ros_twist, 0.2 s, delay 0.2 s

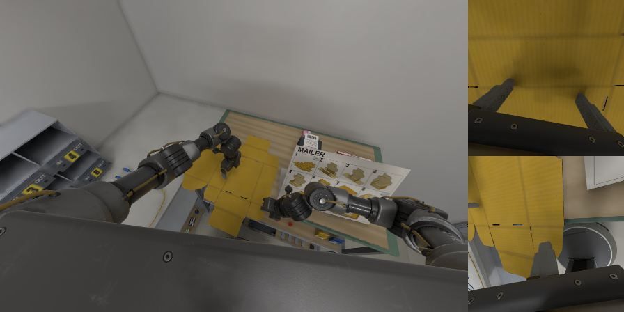R 333 -101 64, 17 40 -90, -11 -90 -42, 0. L 536 73 32, 0 0 -100, 87 -49 0, 110. Base. Head 7 56. Camera 121 8 787, 55 7 -83, 12 -99 0

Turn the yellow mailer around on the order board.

right_twist: {linear: {x: -0.032, y: -0.067, z: 0.015}, angular: {x: 0.31, y: 0.15, z: -0.10}}
right_gripper: {position: 0.000}
left_twist: {linear: {x: 0.001, y: -0.070, z: -0.009}, angular: {x: -0.04, y: -0.02, z: 0.44}}
left_gripper: {position: 0.110}
cmd_vel: {linear: {x: 0.000, y: 0.000}, angular: {z: 0.00}}
head: {pan: 0.00, tilt: 0.00}
